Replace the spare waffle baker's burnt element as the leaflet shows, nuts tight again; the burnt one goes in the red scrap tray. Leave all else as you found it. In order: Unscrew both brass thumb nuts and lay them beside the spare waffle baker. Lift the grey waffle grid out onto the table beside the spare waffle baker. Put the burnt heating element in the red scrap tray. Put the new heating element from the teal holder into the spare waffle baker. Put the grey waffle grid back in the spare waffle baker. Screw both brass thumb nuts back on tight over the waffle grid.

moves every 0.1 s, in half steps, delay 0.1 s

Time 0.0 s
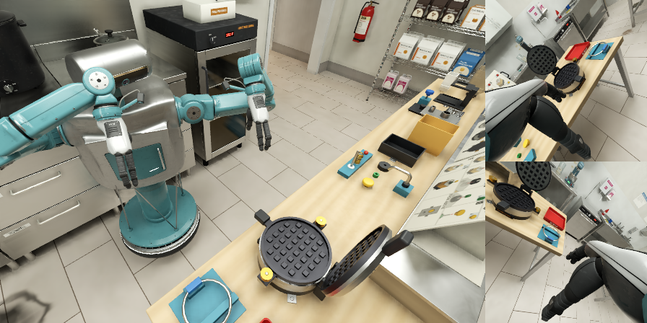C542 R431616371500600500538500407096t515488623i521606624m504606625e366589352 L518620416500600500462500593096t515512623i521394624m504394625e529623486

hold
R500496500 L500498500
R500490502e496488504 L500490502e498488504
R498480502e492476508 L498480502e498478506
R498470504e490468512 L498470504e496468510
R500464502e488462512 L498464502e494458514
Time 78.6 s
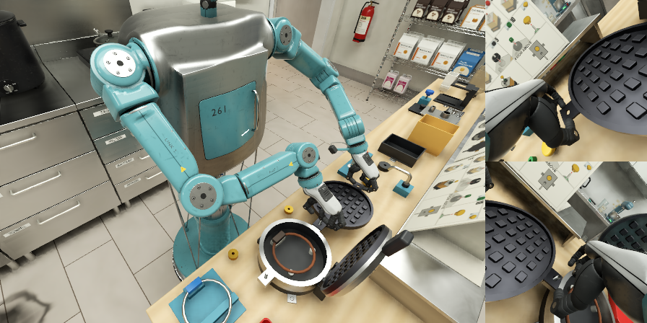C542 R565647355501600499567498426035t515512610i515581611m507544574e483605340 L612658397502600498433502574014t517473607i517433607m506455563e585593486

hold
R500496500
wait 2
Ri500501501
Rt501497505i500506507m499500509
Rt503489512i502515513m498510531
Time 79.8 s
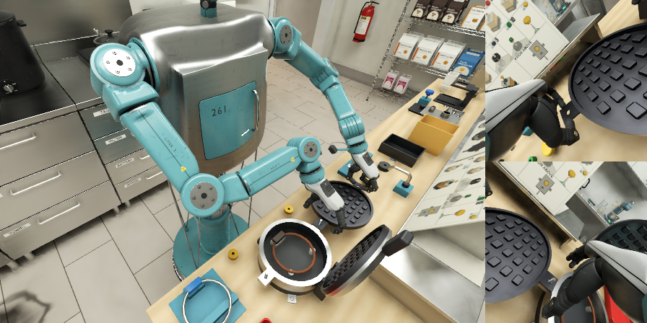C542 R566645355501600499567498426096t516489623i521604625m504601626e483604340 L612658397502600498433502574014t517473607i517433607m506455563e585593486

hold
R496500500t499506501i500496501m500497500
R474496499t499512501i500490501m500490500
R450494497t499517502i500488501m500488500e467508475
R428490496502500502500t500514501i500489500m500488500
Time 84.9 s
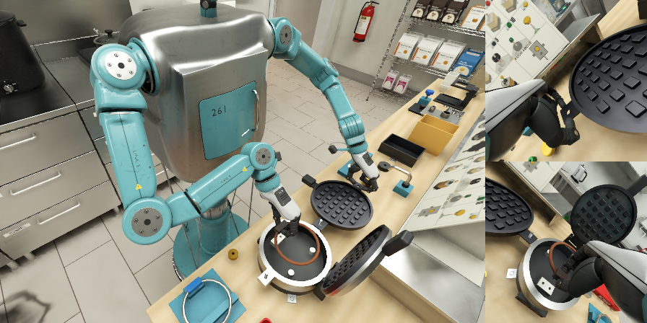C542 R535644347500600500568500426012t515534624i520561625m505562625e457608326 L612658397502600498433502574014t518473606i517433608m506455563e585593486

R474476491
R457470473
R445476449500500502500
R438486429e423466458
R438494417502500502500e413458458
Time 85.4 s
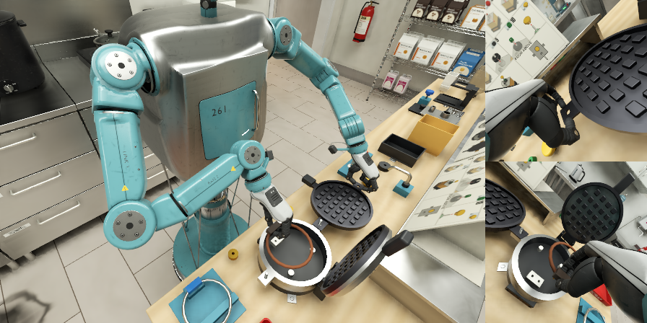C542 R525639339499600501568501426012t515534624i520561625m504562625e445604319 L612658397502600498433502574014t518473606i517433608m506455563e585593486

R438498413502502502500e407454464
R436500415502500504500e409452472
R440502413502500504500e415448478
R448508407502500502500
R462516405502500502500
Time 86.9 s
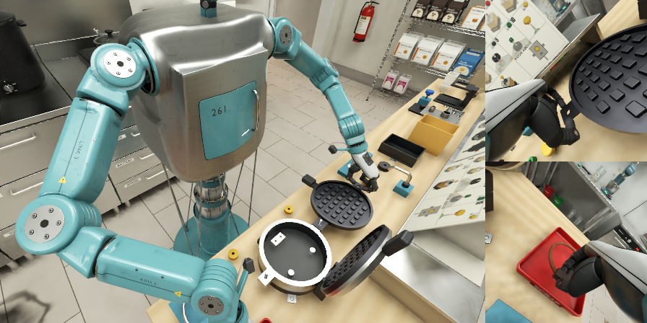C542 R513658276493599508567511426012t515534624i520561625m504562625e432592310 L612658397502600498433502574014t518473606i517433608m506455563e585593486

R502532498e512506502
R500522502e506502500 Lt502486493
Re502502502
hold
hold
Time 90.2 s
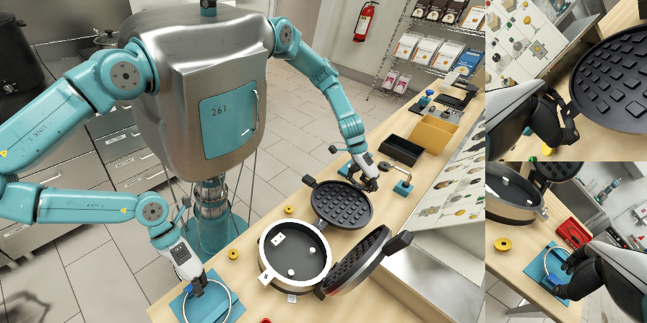C542 R477658315499600500567501426033t515523625i521571625m504571626e395579319 L612658397502600498433502574014t517473606i517433608m506455563e585593486

R498528498
R498526500
R500522500
R500512500
hold
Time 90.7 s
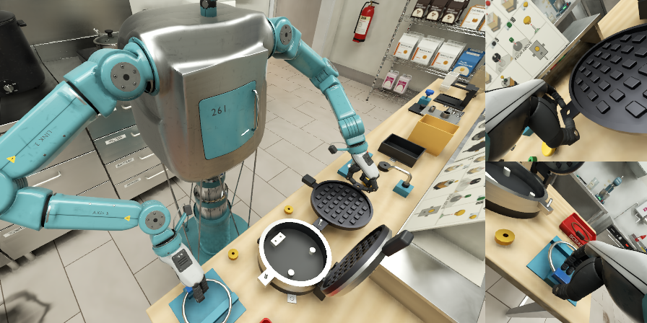C542 R477664314499600500567500426033t515523625i521571625m504571626e396582320 L612658397502600498433502574014t517473606i517433608m506455563e585593486

hold
Rt500504500i500497500m500497500
Rt500510500i500492500m500491500
Rt500504500i500495500m500497500
Rt501514496i500491498m500495498
Rt500502500i500498500m500497500
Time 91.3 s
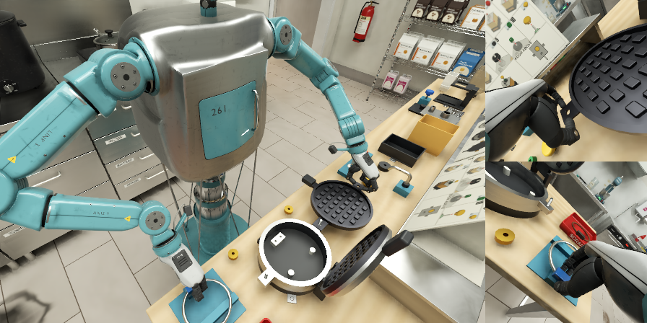C542 R477664314499600500567500426019t515531624i521564625m504565625e396582320 L612658397502600498433502574014t517473606i517433608m506455563e585593486

Rt500503500i500498500m500495500
Rt500496501i500501501m500499501
Rt502517494i500489496m500495497
R498502500t504534484i499478491m500490495
Rt505540478i499473487m500486493
Rt505538479
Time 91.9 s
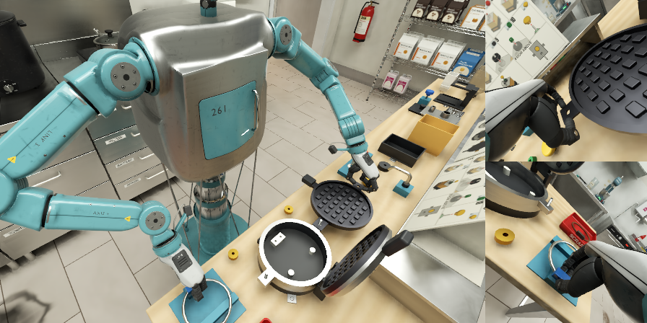C542 R477664314500600500567500426012t515535623i520561625m504562625e396582320 L612658397502600498433502574014t517473606i517433608m506455563e585593486

R500498500t506538479i499472487m501485494
R500492500i500473487
R500484498t505535481i499474488m501486494
R500480498t504532484i499477490m500488494
R500478498t503529486i499479491m500489495 Lt502487494i502513494
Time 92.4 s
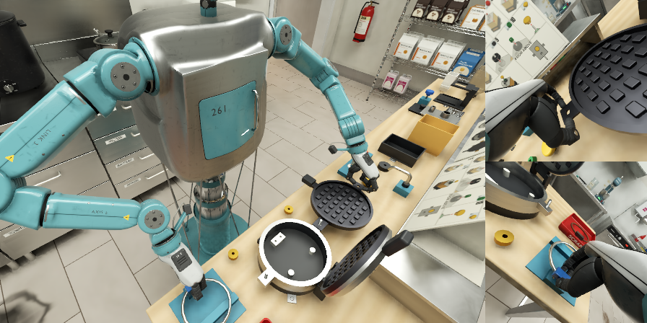C542 R477661314499600500567501426012t516535623i523561625m504562625e396580320 L612658397502600498433502574014t517473606i517433608m506455563e585593486

R500472500t502527488i497481492m501490495
R500464500t502525489i495483493
R502460500t503523490m501490496
R502464500
R500478500t503524490i500481493
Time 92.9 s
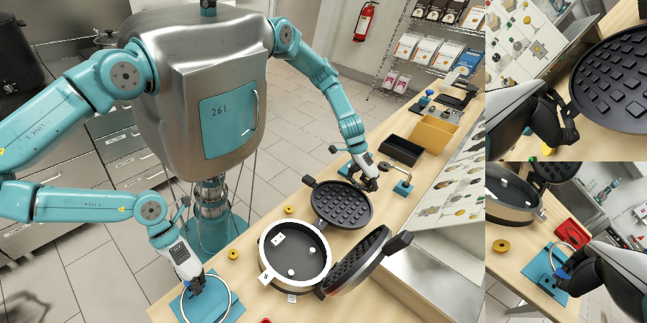C542 R477652314499600500567501426012t516535623i520562625m505562625e394575319 L612658397501600498433502574014t517473607i517433608m506455563e585593486

Rt503526489i500481492
R500498500i500480492m500490496
hold
R502496498
R516482492t502526489
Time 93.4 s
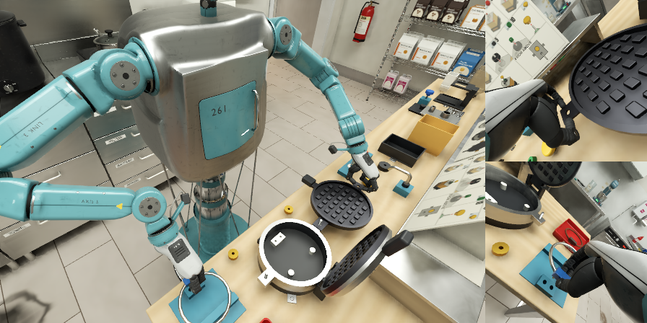C542 R477651314499600500567501426012t516535623i520562625m504562625e394575318 L612658397501600498433502574014t517473607i517433608m506455563e585593486

R534464485
R548452479
R554450481
R564458498t502525490i500481493m501491496e552534481
R575468522498500498500e570554482
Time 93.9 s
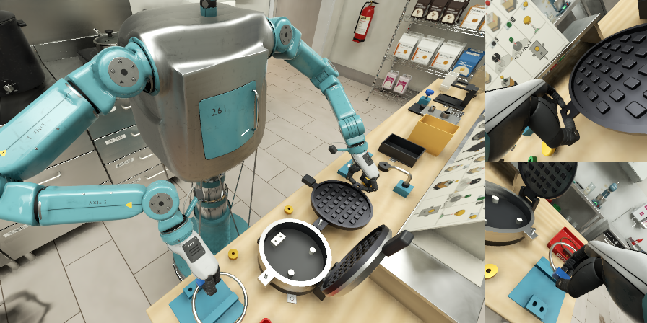C542 R490640311499600500567501426012t515535623i520562625m504562625e402580315 L612658397502600498433502574014t517473607i517433608m506455563e585593486

R581484546e584570490
R579496560
R580500566t502523490i500483493m500492496 L500496500
R580502572498500498500t502523491
R582502572t502522491i500484493
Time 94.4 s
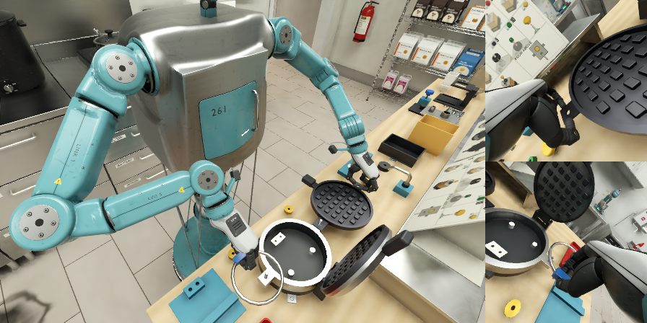C542 R511639326500600499567499426012t515535623i520561625m504562625e427599316 L612658397502600499433502574014t517473607i517433608m506455563e585593486

R582504572t502523491i500483493e609548529
R582502570t502524490i500482493e607536534
R580504566498500498500t503526489i500481492m500490496e599528538
R563520555t503527488e573522536
R545536539
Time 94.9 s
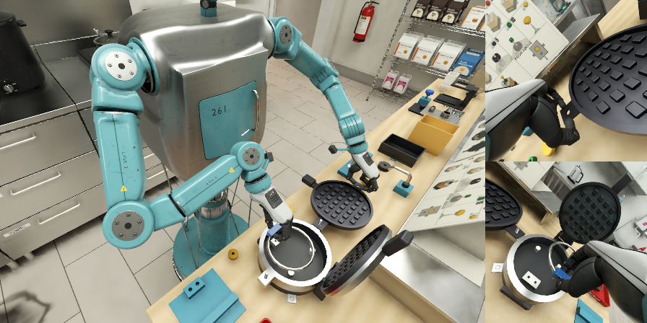C542 R532641344501600498567498426012t515535623i522561625m504562625e453609325 L612658397501600498433502574014t517473607i517433608m506455563e585593486

R523544521t503526489
R506544510
R500540502
R500534500
R500520500
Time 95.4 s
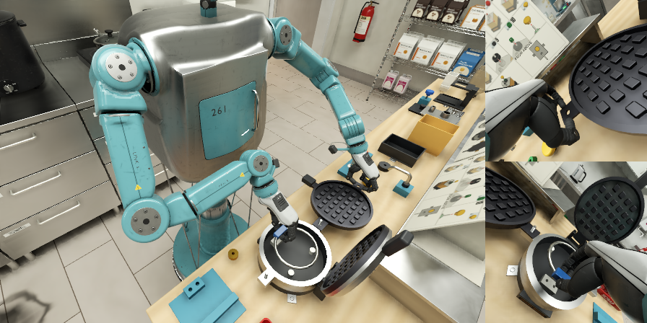C542 R535652347501600498567498426012t515535623i522561625m504562625e454612330 L612658397502600498433502574014t517473607i517433608m506455563e585593486

hold
Rt503525490i498482493m501491496
hold
hold
R500502504
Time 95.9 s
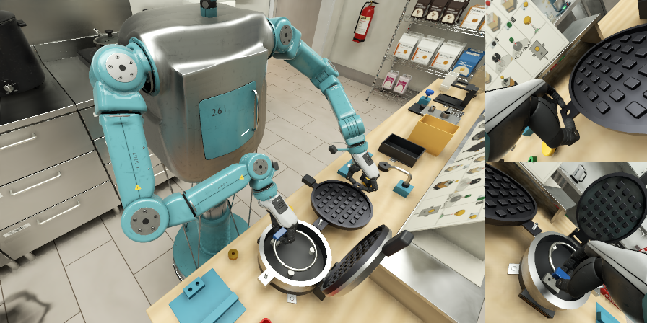C542 R535653347501600498567498426012t515535623i520562625m505562625e454612330 L612658397501600498433502574014t517473607i517433608m506455563e585593486

R498506506
R500510506
R500510502
R500508500
R500508498
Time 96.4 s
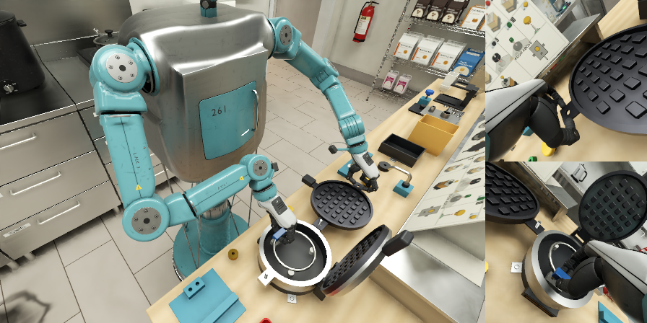C542 R535655348501600498567498426012t515535623i520562625m505562625e454613331 L612658397501600498433502574014t517473607i517433608m506455563e585593486

R500510500
R498508500t502524490
R498504500
hold
hold
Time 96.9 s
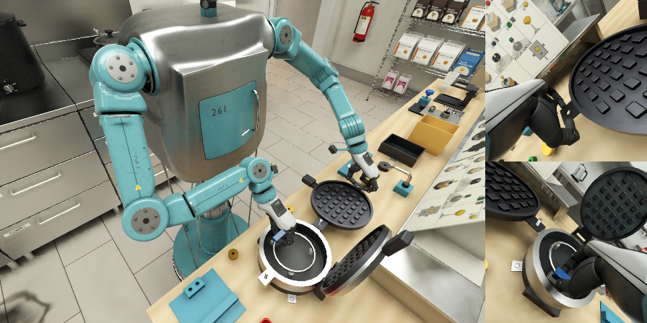C542 R535657347501600498567498426012t515535623i520562625m505562625e453613331 L612658397501600498433502574014t517473607i517433608m506455563e585593486

R500500502
hold
R500504502
R500508500
R500510500
R500508500
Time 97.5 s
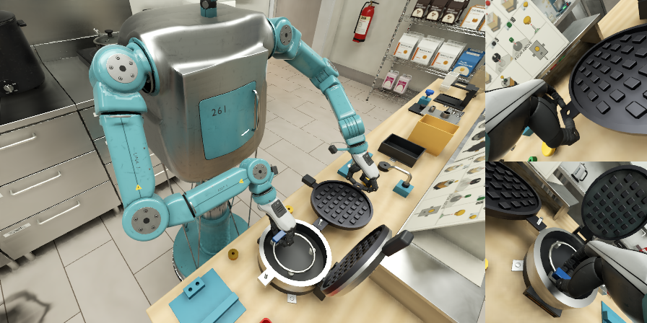C542 R535658347501600498567498426012t515535623i520562625m505562625e453614332 L612658397501600498433502574014t517473607i517433608m506455563e585593486

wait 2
R500500500t501512496i500490497m500496499
R500498500t500499500i500499500m500499500
R502498496502500502500i500501500m500501500
R504496494504500504500t500499500i500502500m500502500
R502492494t500499500i500502500m500503500
